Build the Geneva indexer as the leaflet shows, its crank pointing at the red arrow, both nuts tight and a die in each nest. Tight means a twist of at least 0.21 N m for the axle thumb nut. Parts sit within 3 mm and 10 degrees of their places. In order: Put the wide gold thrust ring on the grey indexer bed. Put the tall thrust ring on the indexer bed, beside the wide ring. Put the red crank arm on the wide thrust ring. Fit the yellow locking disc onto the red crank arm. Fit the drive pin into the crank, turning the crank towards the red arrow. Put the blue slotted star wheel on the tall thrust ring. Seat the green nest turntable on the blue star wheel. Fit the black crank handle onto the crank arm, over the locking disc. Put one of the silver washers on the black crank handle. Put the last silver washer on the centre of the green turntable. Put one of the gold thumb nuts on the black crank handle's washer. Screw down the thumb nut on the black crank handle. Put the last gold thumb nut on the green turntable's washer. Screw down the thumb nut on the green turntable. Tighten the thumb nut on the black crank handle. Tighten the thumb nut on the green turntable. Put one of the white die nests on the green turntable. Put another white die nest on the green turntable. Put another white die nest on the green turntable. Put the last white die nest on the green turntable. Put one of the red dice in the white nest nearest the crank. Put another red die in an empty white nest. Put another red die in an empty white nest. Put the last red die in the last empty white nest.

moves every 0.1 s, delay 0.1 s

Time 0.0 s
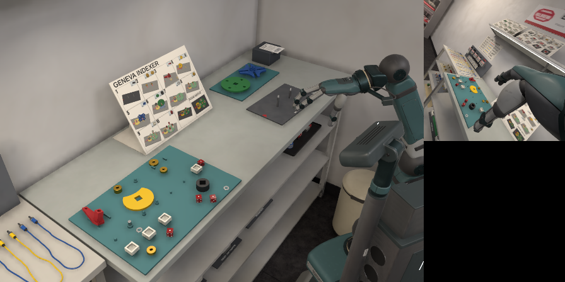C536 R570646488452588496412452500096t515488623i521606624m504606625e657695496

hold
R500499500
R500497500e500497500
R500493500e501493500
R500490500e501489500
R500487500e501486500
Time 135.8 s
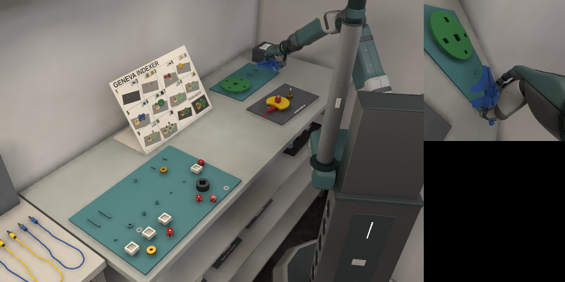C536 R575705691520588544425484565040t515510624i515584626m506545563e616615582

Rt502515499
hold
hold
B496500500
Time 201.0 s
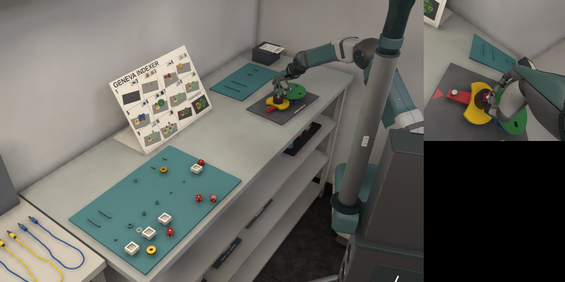C536 R573715635500600500461500592006t518532607i518561608m507545564e620624537

hold
hold
hold
R500501499
R499502499
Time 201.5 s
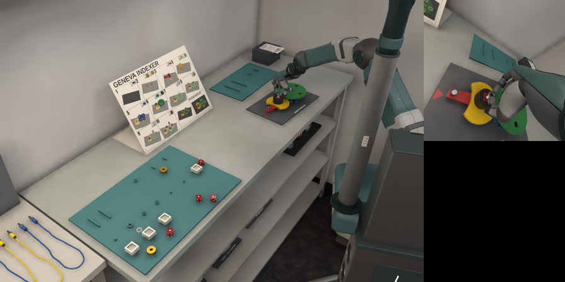C536 R573716635500600500461500592006t517532607i518560608m507545564e620624537

R499504500
R500505500
R500504500
hold
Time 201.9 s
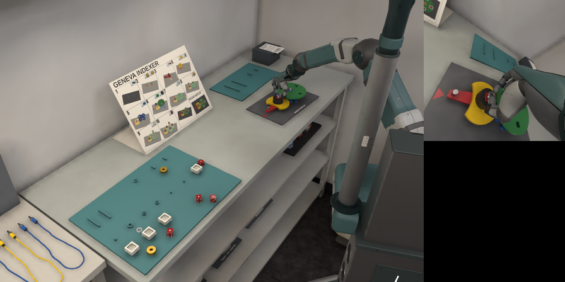C536 R573717635500600500461500592006t517532607i518560608m507545564e619625538

hold
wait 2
R501504500
R501507500
R500506500
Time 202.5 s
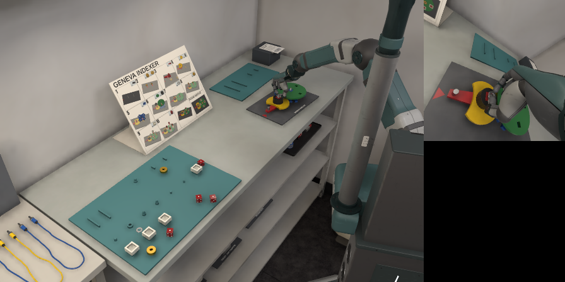C536 R573718635500600500460500592006t517532607i518560608m507545564e619625538

hold
hold
hold
Rt500501499i501497499
Rt500500499i500499500
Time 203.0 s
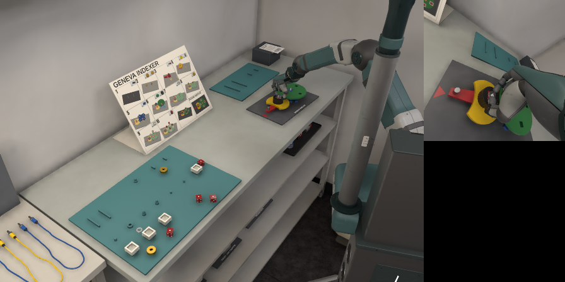C536 R573720635500600500461500592006t517532607i518560608m507545564e619626538

Rt500497500i500502500
Rt499495501i499505500
Rt499493501i499509500m500499502
Rt500496500i499507500m500499505
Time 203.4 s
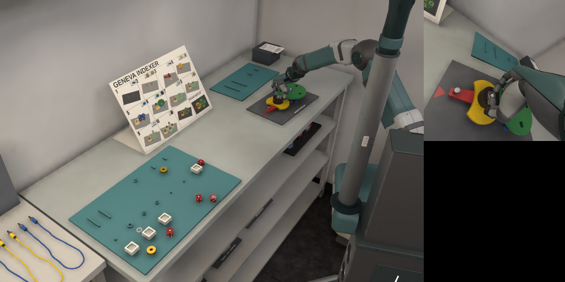C536 R573720635500600500461500592010t517529607i518562608m507545564e619626538

Rm500499507
Rt500500499i500501499m500500506
R501496499m500500505
R501490499
